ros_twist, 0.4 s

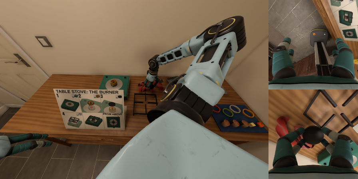R 295 -527 138, -1 0 -100, 27 96 0, 43, tips 19 -30 131, 19 30 131, -19 30 131, -19 -30 131. L 386 142 318, 0 0 -100, 0 -100 0, 112, tips 19 66 131, 19 -66 131, -19 -66 131, -19 66 131. Base. Head -52 50. Camera 100 -63 672, 39 -51 -77, -79 -62 0

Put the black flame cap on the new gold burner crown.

right_twist: {linear: {x: 0.153, y: 0.071, z: 0.038}, angular: {x: -0.01, y: 0.00, z: 0.53}}
right_gripper: {position: 0.028}
right_thumb: {thumb_x: 0.000, thumb_y: 0.000, thumb_z: 0.000}
right_index: {index_x: 0.000, index_y: 0.000, index_z: 0.000}
right_middle: {middle_x: 0.000, middle_y: 0.000, middle_z: 0.000}
right_ring: {ring_x: 0.000, ring_y: 0.000, ring_z: 0.000}
left_twist: {linear: {x: 0.000, y: 0.000, z: 0.000}, angular: {x: 0.00, y: 0.00, z: 0.00}}
left_gripper: {position: 0.112}
left_thumb: {thumb_x: 0.000, thumb_y: 0.000, thumb_z: 0.000}
left_index: {index_x: 0.000, index_y: 0.000, index_z: 0.000}
left_middle: {middle_x: 0.000, middle_y: 0.000, middle_z: 0.000}
left_ring: {ring_x: 0.000, ring_y: 0.000, ring_z: 0.000}
cmd_vel: {linear: {x: 0.000, y: 0.000}, angular: {z: 0.000}}
head: {pan: 0.00, tilt: 0.00}
